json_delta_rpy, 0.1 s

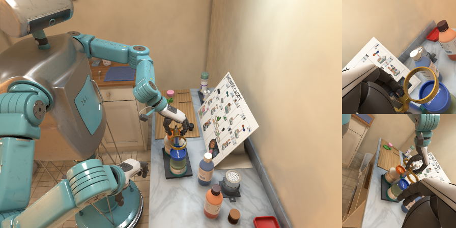R 334 -380 252, 0 0 -100, 50 86 0, 85, tips 15 -3 124, 22 97 125, 4 97 125. L 482 -126 203, 1 1 -100, -100 9 -1, 32, tips 15 -23 124, 21 -69 125, 4 -71 125. Base. Camera 448 -691 787, 2 76 -65, 100 -5 -3

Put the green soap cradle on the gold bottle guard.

{"left": {"grip": 0.39}}
